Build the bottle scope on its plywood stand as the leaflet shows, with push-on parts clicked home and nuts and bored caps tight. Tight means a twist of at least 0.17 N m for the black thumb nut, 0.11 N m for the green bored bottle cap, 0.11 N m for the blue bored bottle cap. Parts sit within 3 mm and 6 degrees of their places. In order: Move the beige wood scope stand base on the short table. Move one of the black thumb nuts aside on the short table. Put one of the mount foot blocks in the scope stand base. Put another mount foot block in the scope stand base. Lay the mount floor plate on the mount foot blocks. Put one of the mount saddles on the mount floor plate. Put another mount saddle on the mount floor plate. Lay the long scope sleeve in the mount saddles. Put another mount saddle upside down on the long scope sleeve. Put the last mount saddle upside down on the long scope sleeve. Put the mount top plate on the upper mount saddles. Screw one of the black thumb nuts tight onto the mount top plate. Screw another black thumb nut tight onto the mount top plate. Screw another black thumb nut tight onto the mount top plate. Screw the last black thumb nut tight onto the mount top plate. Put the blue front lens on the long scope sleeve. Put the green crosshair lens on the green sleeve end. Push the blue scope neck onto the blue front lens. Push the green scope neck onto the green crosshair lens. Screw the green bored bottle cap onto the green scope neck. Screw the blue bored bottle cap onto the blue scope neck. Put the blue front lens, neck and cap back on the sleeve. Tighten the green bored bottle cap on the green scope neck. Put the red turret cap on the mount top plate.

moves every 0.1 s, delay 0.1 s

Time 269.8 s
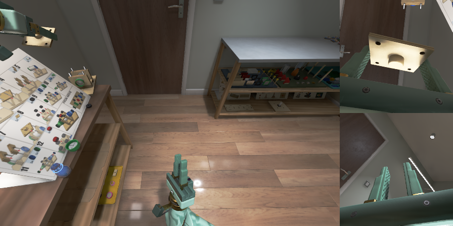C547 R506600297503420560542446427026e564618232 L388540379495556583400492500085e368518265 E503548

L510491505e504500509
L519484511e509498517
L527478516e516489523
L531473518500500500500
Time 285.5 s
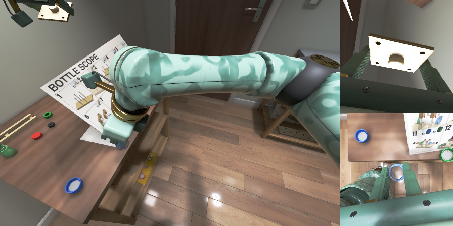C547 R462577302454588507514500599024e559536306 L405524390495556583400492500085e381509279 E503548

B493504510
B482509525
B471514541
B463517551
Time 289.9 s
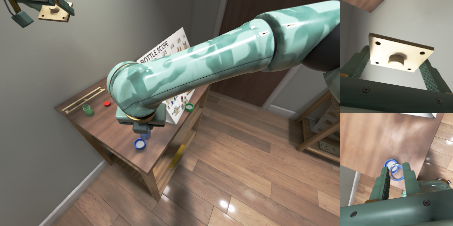C547 R478587321494593536599510492024e551515302 L406524390495556583400492500085e381509279 E503548

R516525532507503494500
R519523527506500494500
R516518520504500496500
R512513515503501497500
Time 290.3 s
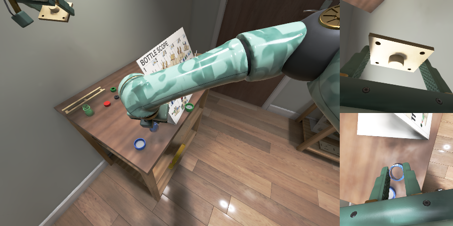C547 R485597332502590543599503489024e551521304 L406524390495556583400492500085e381509279 E503548

R509511510
R504511503501500499500
R501511500
R500511499
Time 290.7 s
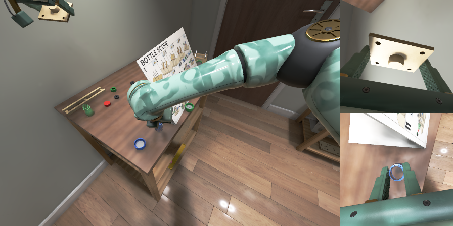C547 R487601335504589545599501488024e552523304 L405524390495556583400492500085e381509279 E503548

R500509499
hold
hold
hold
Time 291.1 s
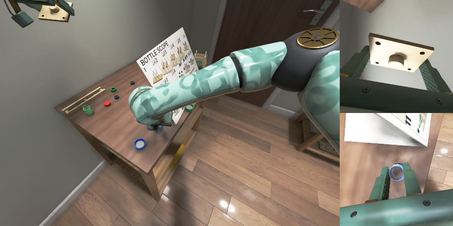C547 R487604335504589545599501488024e551526305 L406524390495556583400492500085e381509279 E503548

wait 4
R501501500
R501504500
R500505500
R500505499
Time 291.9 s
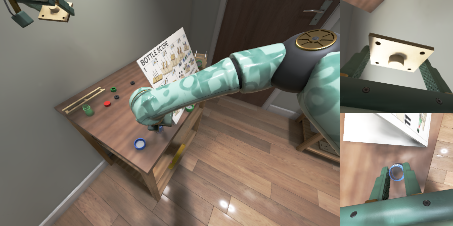C547 R487605335504589545599501488024e551526305 L406524390495556583400492500085e381509279 E503548

hold
hold
hold
R500501499500500500515
R500501499500500500513
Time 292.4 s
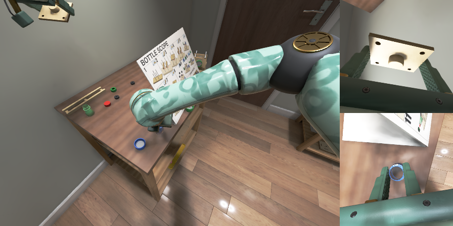C547 R487606335504589545599501489024e551527305 L406524390495556583400492500085e381509279 E503548

hold
hold
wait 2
R500491496
R499482491
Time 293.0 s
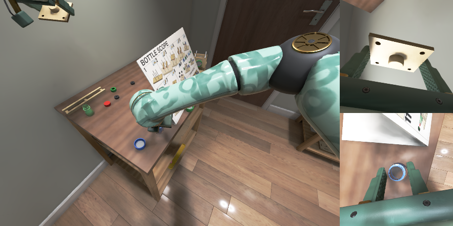C547 R487606335504589545599501489037e551527305 L406524390495556583400492500085e381509279 E503548

R499471487500498499500
R499461485500494497500
R500449485499488494500
R499444484499482491500
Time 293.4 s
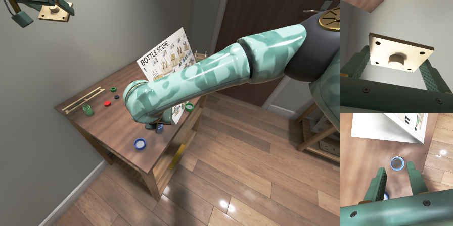C547 R487592329504589546600498495037e553514302 L406524390495556583400492500085e381509279 E503548

R499459477499478488500
R499480472499477487500
R499493474499482490500e497494497
R499499480499488494500
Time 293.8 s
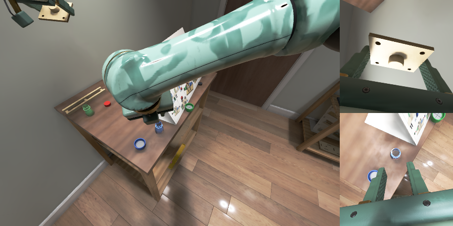C547 R486577320504589546595482527037e553506299 L405524390495556583400492500085e381509279 E503548

R500501489499494497500
R500500496
hold
hold
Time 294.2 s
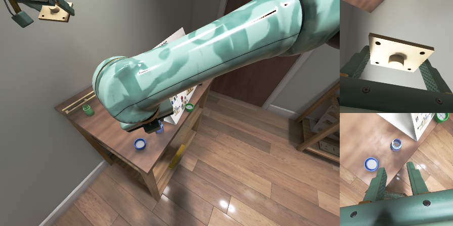C547 R486578316504589545592479534037e553506299 L406524390495556583400492500085e381509279 E503548

hold
B500498502
B501494504
B503490507
B504486511
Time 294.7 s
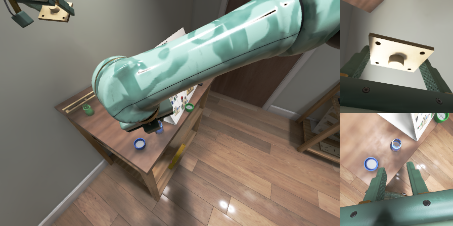C547 R486578316504589545592479534037e553506299 L406524390496556583400492500085e381509279 E503548

B504481514
B505477517
B507473520
B508469522
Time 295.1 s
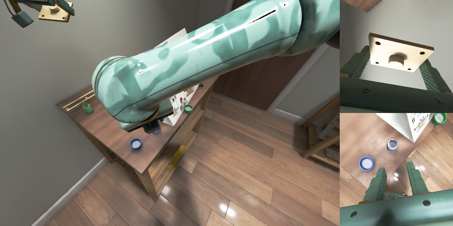C547 R486577316504589545592479534037e552506298 L406524390495556583400492500085e380509280 E503548

B508466525
B509462528
B511458531
B512455534
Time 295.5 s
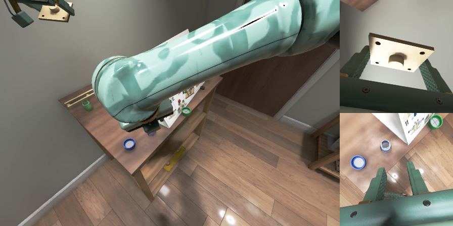C547 R486577316504589545592479534037e553506299 L405524390496556583400492500085e381509279 E503548

B512451536
B513449538
B514446540
B515442543
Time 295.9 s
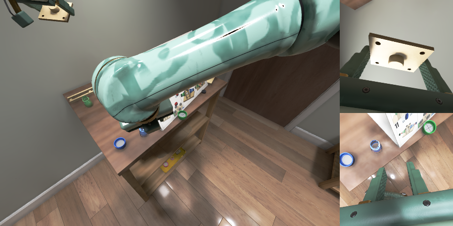C547 R486577316504589545592479534037e551506298 L406524390495556583400492500085e379509281 E503548

B516441544
B517439546
B517436547
B517434549
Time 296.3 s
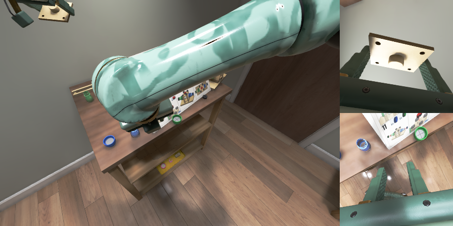C547 R486578316504589545592479534037e553506299 L406524390496556583400492500085e381509279 E503548

B518433550
B519432551
B519430552
B519429552
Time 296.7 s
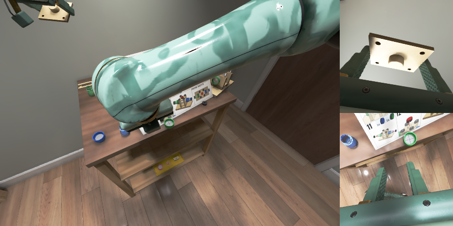C547 R486578316504589545592479534037e553506299 L406524390496556583400492500085e381509279 E503548

B519429553
B520429553
B520428553
B520428554
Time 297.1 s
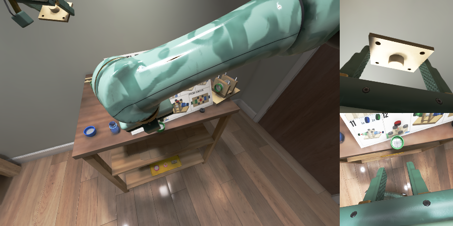C547 R486578316504589545592479534037e551506297 L406524390496556583400492500085e378509281 E503548

B519428553
B519428553
B519430553
B519431551
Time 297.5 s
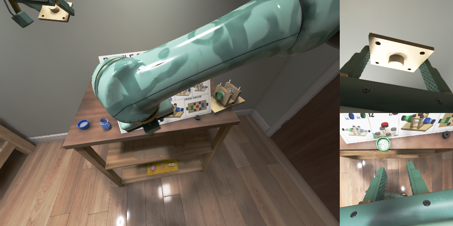C547 R486577316504589545592479534037e551506297 L405524390495556583400492500085e378509281 E503548

B519432550
B518434549
B517435548
B517437547
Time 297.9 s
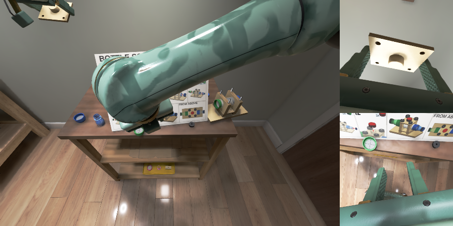C547 R486578316504589545592479534037e553506299 L405524390495556583400492500085e380509279 E503548

B516439545
B515442543
B515444542
B514447539
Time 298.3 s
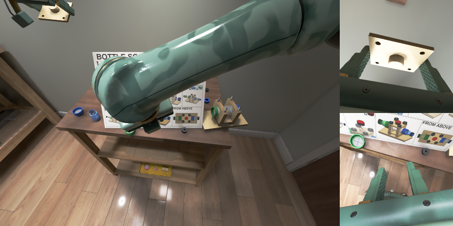C547 R486578316504589545592479534037e551506297 L406524390495556583400492500085e379509281 E503548

B513451536
B512454534
B511457532
B510460530
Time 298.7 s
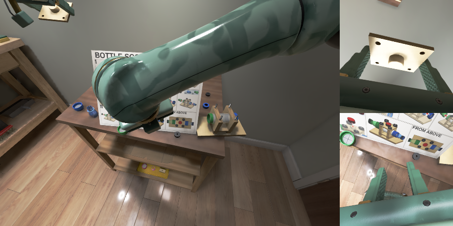C547 R486578316504589545592479534037e551506298 L406524390495556583400492500085e379509280 E503548

B509464527
B508468524
B507472520
B506475518
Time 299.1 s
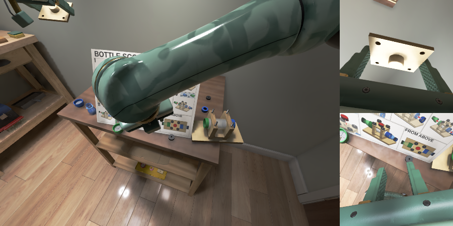C547 R486578316504589545592479534037e552506298 L405524390495556583400492500085e379509280 E503548

B505480515
B504484512
B502488509
B501492506
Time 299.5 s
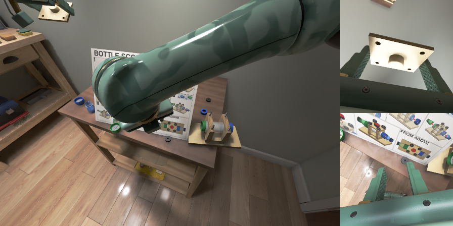C547 R486578316504589545592479534037e553506299 L405524390495556583400492500085e380509279 E503548

hold
hold
hold
hold
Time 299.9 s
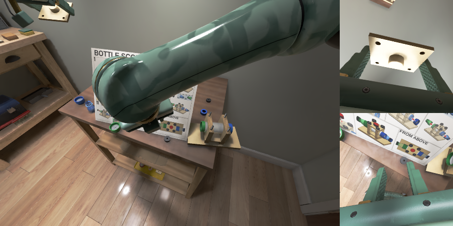C547 R486578316504589545592479534037e553506299 L406524390495556583400492500085e381509279 E503548

hold
B501497502
B503486511
B506472522
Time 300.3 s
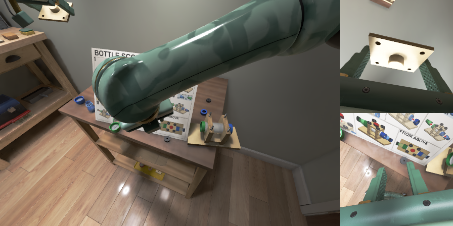C547 R486578316504589545592479534037e554506299 L406525390496556583400492500085e382509279 E503548

B509462530
B510460531
B508468526
B504482515
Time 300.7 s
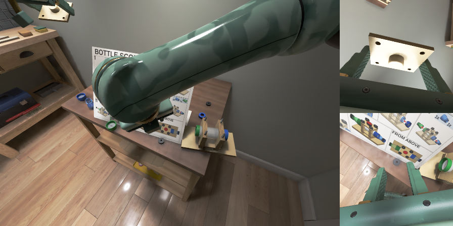C547 R486578316503589545592479534037e551506298 L405524390495556583400492500085e379509280 E503548

hold
hold
hold
hold
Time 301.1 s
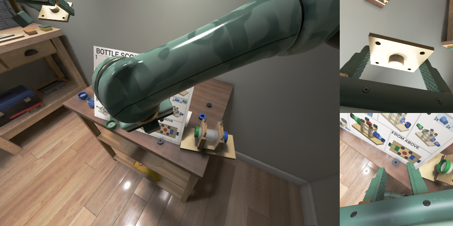C547 R486578316504589545592479534037e553506299 L406524390496556583400492500085e381509279 E503548

hold
hold
R503492497500499501500
R508483495501498503500
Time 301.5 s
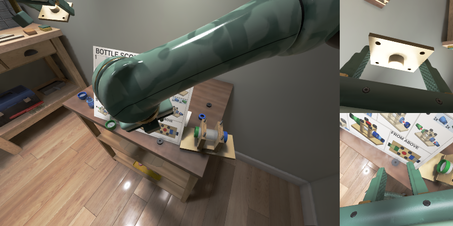C547 R486576315503589545592480535037e554505298 L406524390495556583400492500085e381509279 E503548

R515470491501497506500
R520459487501496508500
R524452485501495509500
R525448483501495510500e552487481
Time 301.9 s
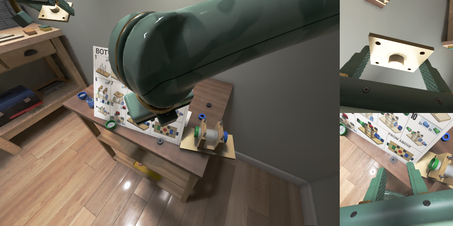C547 R494560311490588547591489540037e571498293 L406524390496556583400492500085e381509279 E503548

R526447483501495510500
R526447484501495510500
R526447483501494510500
R526448483501494510503
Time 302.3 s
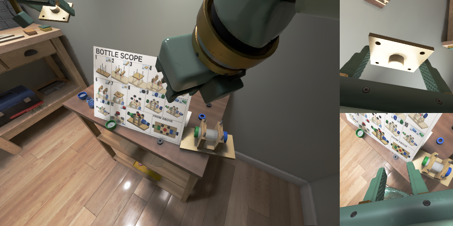C547 R504540304474585547589501546037e588496286 L406524390496556583400492500085e381509279 E503548

R530452482501494511500
R536458483501492513512
R543473488502490518500
R544488499503488522500
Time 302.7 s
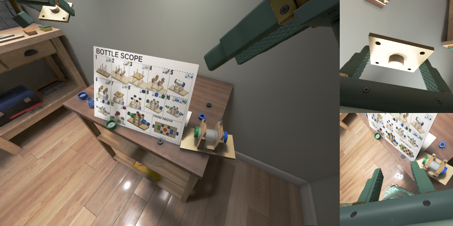C547 R518520297453576545581517556050e609500273 L406524390496556583400492500085e381509279 E503548

R530498523503487523500
R513505545503488522500
R501520551502491518500
R498534546502494514500
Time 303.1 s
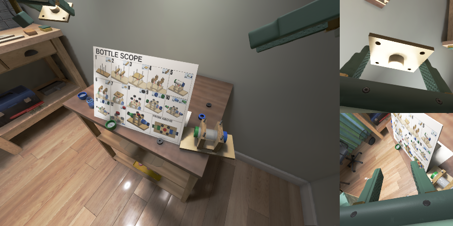C547 R528523312422552535558539571050e627531264 L406525390495556583400492500085e381509279 E503548

R497542540502495511500
R496546538502495511500
R495547538502495511500
R495546537502495510500
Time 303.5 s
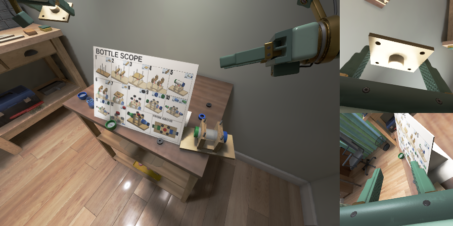C547 R527539327413539530546545576050e626543266 L405524390495556583400492500085e380509279 E503548

R495544534502495510500
R495541531501496510500
R497531524501497507500
R498519515501498504500
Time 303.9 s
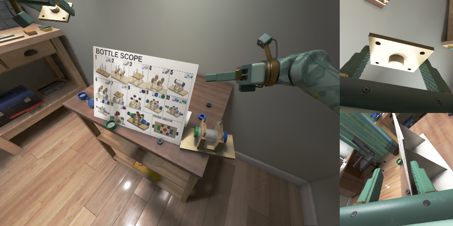C547 R525557341406525524533550580050e620560272 L406524390495556583400492500085e380509279 E503548

R498509506500500502500
hold
hold
hold
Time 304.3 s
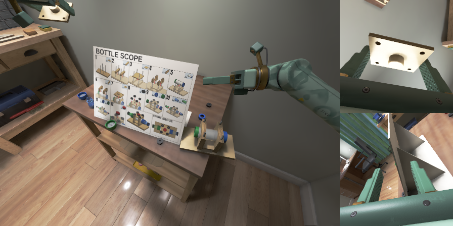C547 R525561344405522523531550581050e617565273 L406524390495556583400492500085e381509279 E503548

R493501501
R486503503
R480504505
R478504505
